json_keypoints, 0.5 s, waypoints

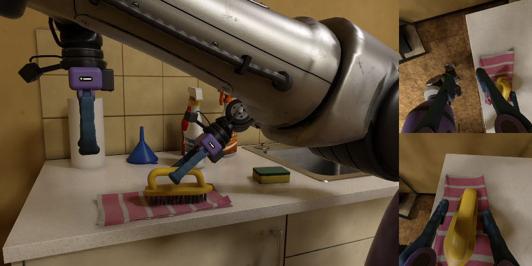R 512 313 72, 3 78 -63, 97 -16 -15, 68. L 383 502 185, 0 0 -100, 100 5 0, 45. Camera -151 501 287, 92 -35 -17, -35 -94 1
{"right": {"points": [508.2, 219.6, 147.8, 469.5, 319.8, 78.8, 554.8, 305.5, 65.5]}, "left": {"points": [383.1, 502.1, 305.3, 415.4, 503.5, 185.3, 351.0, 500.4, 185.2]}}

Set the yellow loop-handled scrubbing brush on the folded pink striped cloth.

{"right": {"points": [507.3, 197.5, 168.7, 467.1, 298.1, 100.0, 555.3, 283.3, 86.4]}, "left": {"points": [383.1, 502.1, 305.3, 415.4, 503.4, 185.4, 351.0, 500.4, 185.3]}}
